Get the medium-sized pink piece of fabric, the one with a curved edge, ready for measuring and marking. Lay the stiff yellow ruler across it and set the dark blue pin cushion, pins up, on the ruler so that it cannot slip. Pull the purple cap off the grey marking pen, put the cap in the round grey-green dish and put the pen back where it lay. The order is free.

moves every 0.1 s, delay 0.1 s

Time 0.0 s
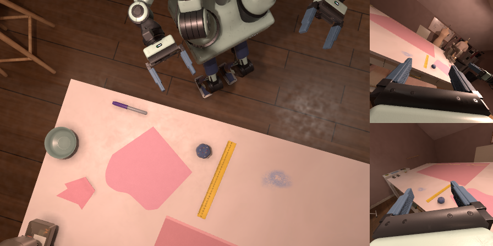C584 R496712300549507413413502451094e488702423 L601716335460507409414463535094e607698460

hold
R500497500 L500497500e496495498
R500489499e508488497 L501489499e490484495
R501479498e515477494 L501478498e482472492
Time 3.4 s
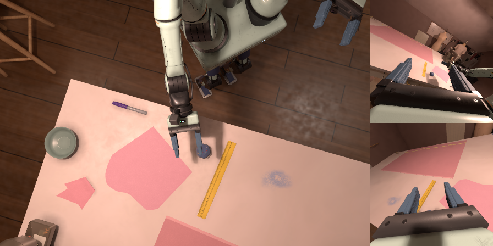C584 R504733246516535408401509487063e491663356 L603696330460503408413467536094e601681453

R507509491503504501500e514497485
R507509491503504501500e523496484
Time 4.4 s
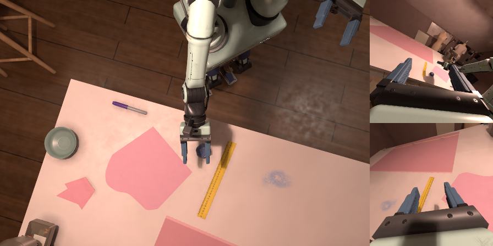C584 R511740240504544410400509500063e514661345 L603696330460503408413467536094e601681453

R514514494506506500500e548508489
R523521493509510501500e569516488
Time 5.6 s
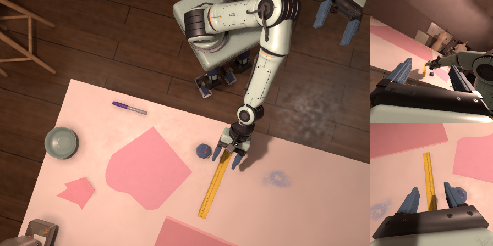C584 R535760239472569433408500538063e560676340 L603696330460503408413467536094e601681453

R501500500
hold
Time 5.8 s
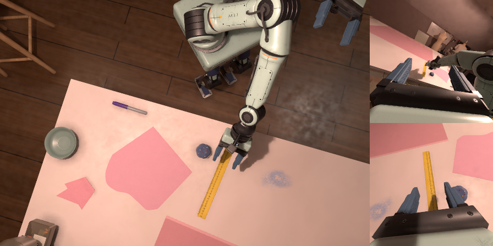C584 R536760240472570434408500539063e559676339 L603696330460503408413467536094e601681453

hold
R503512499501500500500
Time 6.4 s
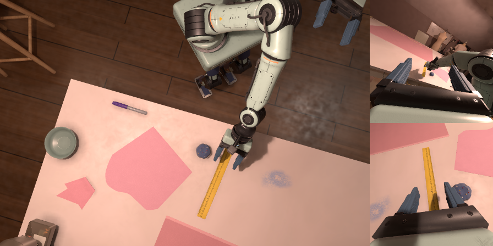C584 R537766239472571435408500540063e561679336 L603696330460503408413467537094e601681453

R501534495
R500526497
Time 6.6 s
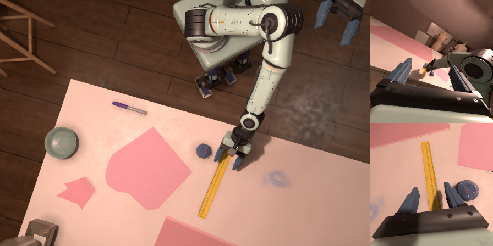C584 R538772238472572436409500541063e563682332 L603696330460503408413467536094e601681453

R499519498
R500511499
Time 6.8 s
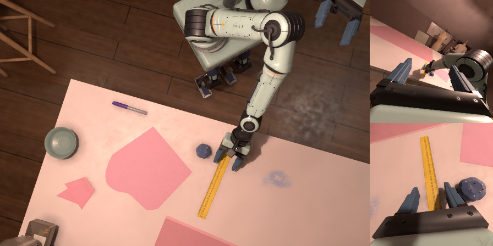C584 R538777237472572437409500541063e566685330 L603696330460503408413467536094e601681453

hold
hold
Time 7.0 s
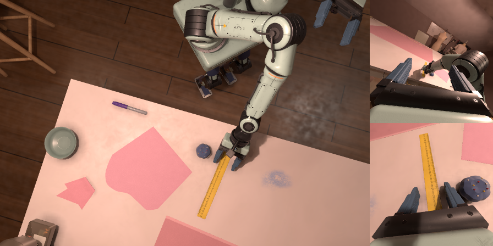C584 R538778237472572436409500541063e567687329 L603696331460503408413467537094e601681453

hold
R500503500
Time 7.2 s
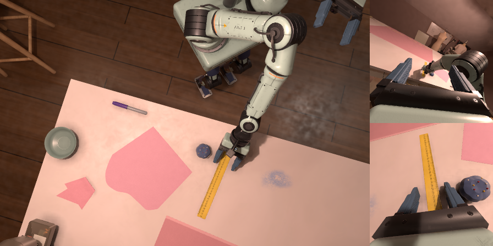C584 R538778237472571436409500541063e567687329 L603696331460503408413467537094e601681453

R500502500501500499461
hold
hold
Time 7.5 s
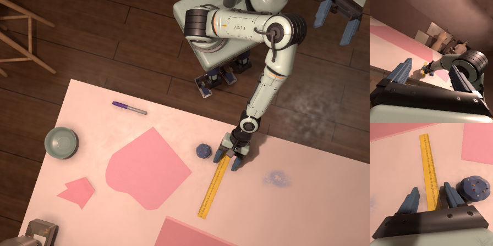C584 R538778237472571436409500541055e567687329 L603696331460503408413467537094e601681453

hold
R502500499
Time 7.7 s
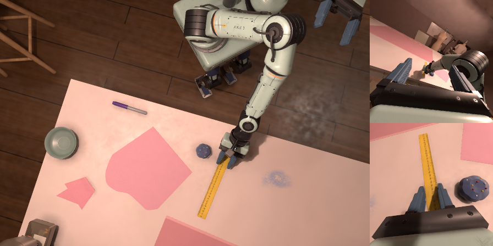C584 R537778237472572436409500541033e567687329 L603696331460503408413467537094e601681453

R502493501
R502483503
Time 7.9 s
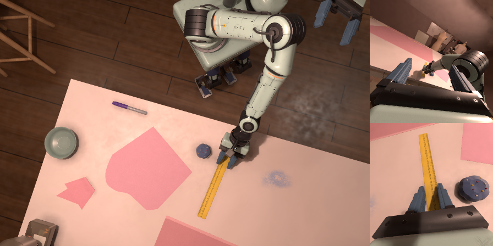C584 R537778237472572437409500541033e567687329 L603696331460503408413467537094e601681453

R502470505
R503463507
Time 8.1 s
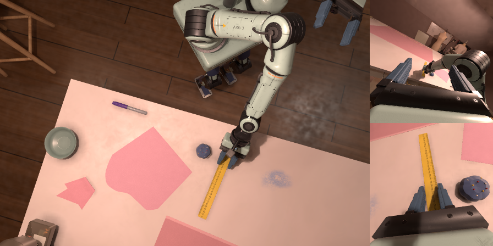C584 R538777237472572437409500541033e565685330 L603696330460503408413467537094e601681453

R503464506e472472516
R502470505e476478513
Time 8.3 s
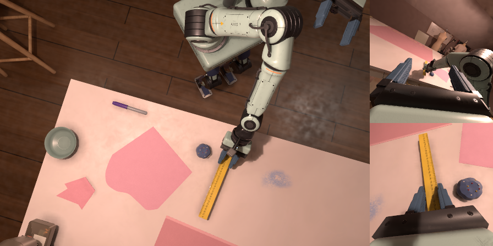C584 R538772239472572437409501540033e562680332 L603696330460503408413467537094e601681453

R501481503e484486508
Re492493504
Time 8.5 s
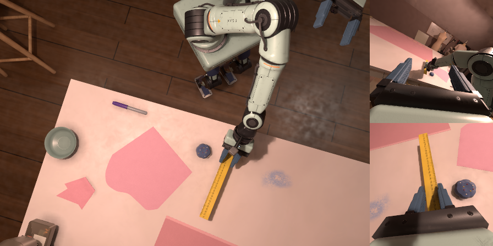C584 R539766240472572437409501540033e557676334 L603696330460503408413467537094e601681453

hold
hold
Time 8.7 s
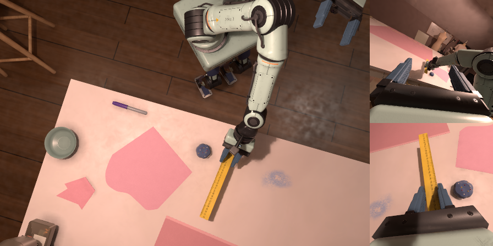C584 R539764240472572437409501541033e555675335 L603696330460503408413467537094e601681453

hold
hold
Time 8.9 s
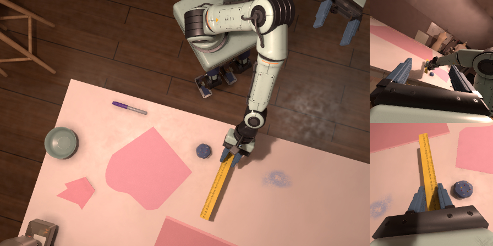C584 R539764240472572437409500541033e555675335 L603696330460503408413467537094e601681453

R490496501500496500500
R478491502500492500500
R462486503500485500500
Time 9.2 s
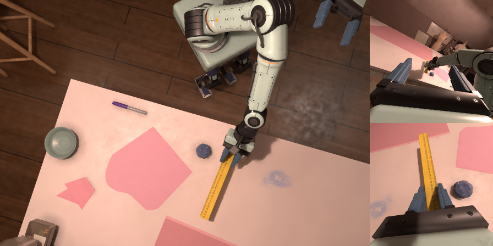C584 R539764240473572437408500540033e555674336 L603696330460503408413467537094e601681453

R450485504500481500500
R442486505500477500500
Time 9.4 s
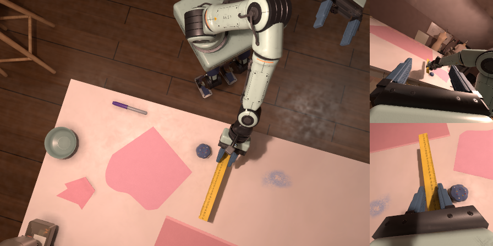C584 R534762240476572435406500534033e551672336 L603696330460503408413467537094e601681453

R438489505500475500500
R436493504500474500500
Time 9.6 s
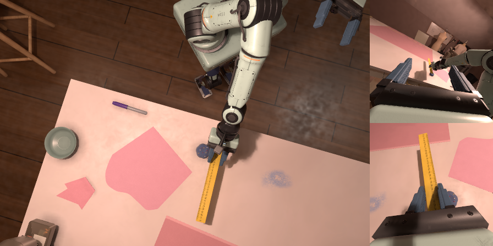C584 R525759241484572433403500523033e544668336 L603696330460503408413467537094e601681453

R435497504500474500500
R435500503499474500500
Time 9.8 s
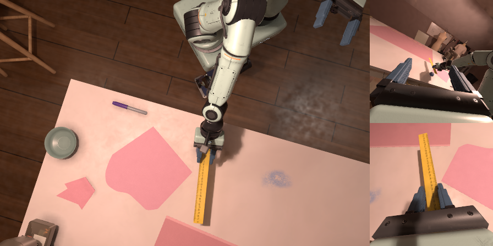C584 R516758241494572431400500509033e533665336 L603696330460503408413467537094e601681453

R435504502499474500500e402502496
R435507502499474500500e407510496
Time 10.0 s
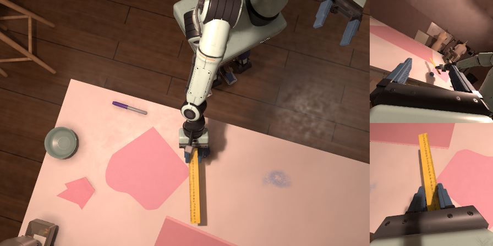C584 R506757242504572431400500495033e518663334 L603696330460503408413467537094e601680453

R435511502500474500500
R434513502500474500500
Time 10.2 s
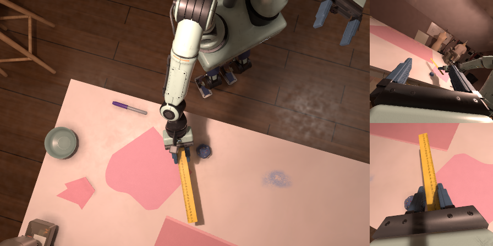C584 R496758242513572431402500481033e504664334 L603696330460503408413467537094e601681453

R434514502501474501500
R433514502500474501500
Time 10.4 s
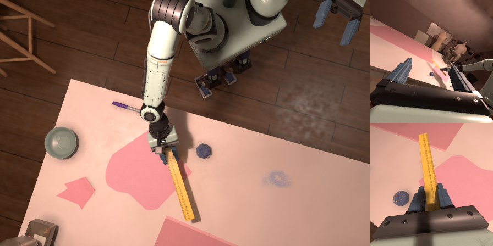C584 R486759242523571434405501468033e491667333 L603696331460503408413467537094e601680453

R434516503500475501500
R439523504500477501500
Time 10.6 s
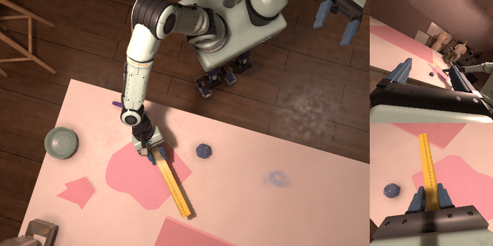C584 R476761242532572438411500455033e479672332 L603696330460503408413467537094e601680453

R446532504501480501500
R464537503501486501500
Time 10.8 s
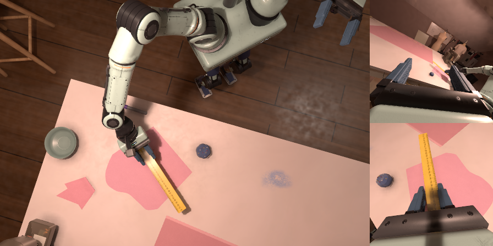C584 R466764242540571443418500443033e469679331 L603696331460503408413467537094e601681453

R480537501
R493530500
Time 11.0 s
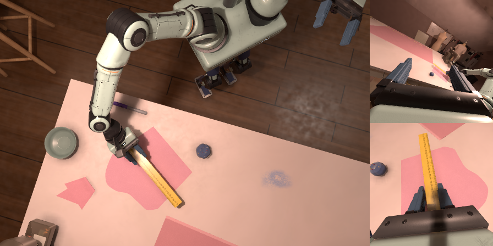C584 R458769243545572447424500435033e461686329 L603696330460503408413467537094e601681453

R498522500
hold
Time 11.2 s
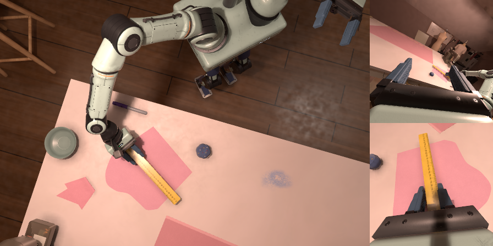C584 R456775243546572449425500433033e458690328 L603696330460503408413467537094e601681453

R500506500500499500516
hold
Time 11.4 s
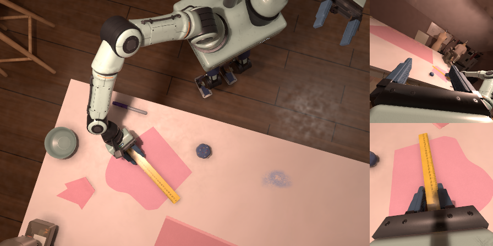C584 R456778243546572449425500433033e457692327 L603696330460503408413467537094e601681453

hold
hold
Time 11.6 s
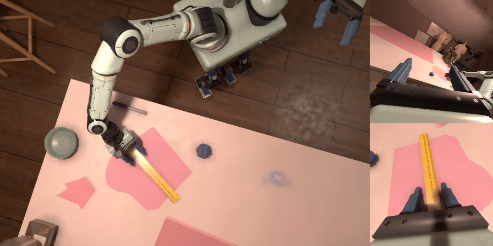C584 R456778243546572449426500433049e457692327 L603696330460503408413467537094e601681453

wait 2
R500489500
R502478500
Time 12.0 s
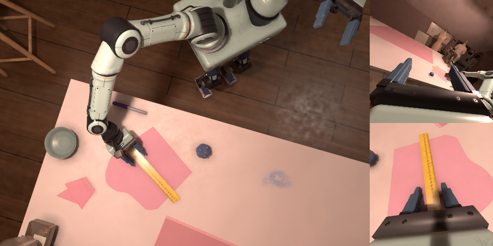C584 R456778243547572449426500433049e456692327 L603696330460503408413467537094e601681453

R510464502
R521458504499500499500
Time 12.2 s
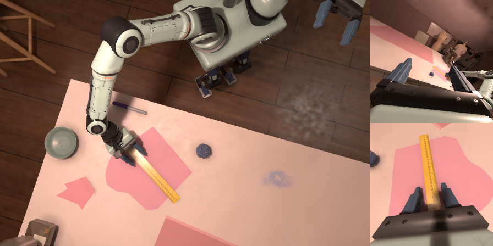C584 R456776243546572449426500433049e457691327 L603696330460503408413467537094e601681453

R538465506
R553476509499500498538
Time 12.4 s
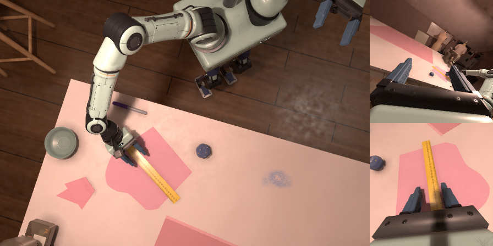C584 R458770243546572449426500433049e461686328 L603696330460503408413467537094e601681453

R564488510499499498500
R568494511
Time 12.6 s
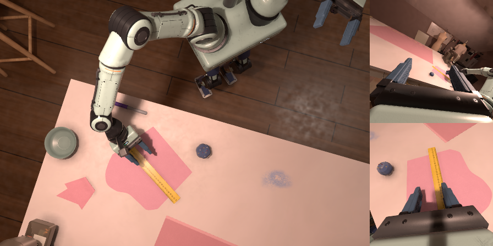C584 R465765244547571448426500433064e466681330 L603696330460503408413467537094e601681453

R570496512498499499500
R570497512498499499500
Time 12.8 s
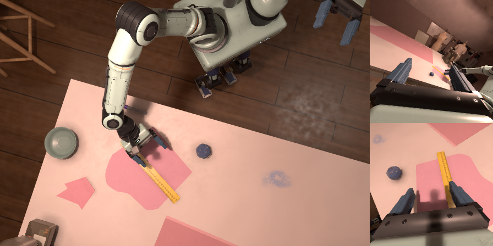C584 R476763246548571448426500433087e472676331 L603696330460503408413467536094e601681453

R570497512498499498500
R569498512
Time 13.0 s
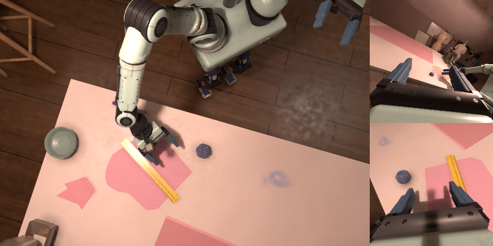C584 R487763248548570447426500432087e479673331 L603696330460503408413467536094e601681453

R566498511499499498500
R561498511
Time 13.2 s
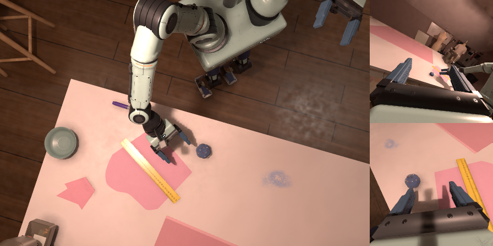C584 R497762249549569447427500432087e484670332 L603696330460503408413467536094e601681453

R550498509499500499500
R538498507499500499500
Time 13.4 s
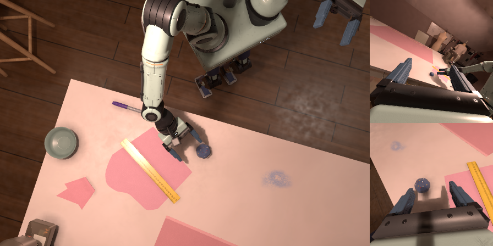C584 R507762251550568447427500432087e490667332 L603696330460503408413467536094e601681453

R523499505
hold
